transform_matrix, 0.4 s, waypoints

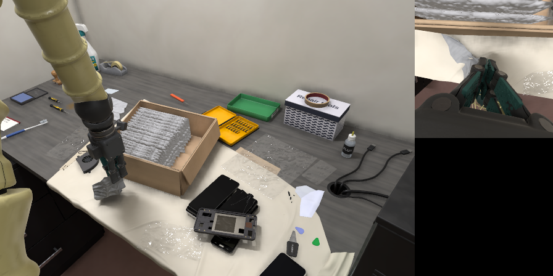R 609 -245 97, 0 0 -100, -77 -64 0, 2. Camera -35 -426 667, 79 -11 -60, -18 -98 -5
matrix: 0.639 -0.769 -0.002 0.609 -0.769 -0.639 0.000 -0.245 -0.001 0.001 -1.000 0.097; gripper: 0.002

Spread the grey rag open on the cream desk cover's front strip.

matrix: 0.699 -0.715 -0.002 0.653 -0.715 -0.699 -0.004 -0.198 0.001 0.004 -1.000 0.160; gripper: 0.000
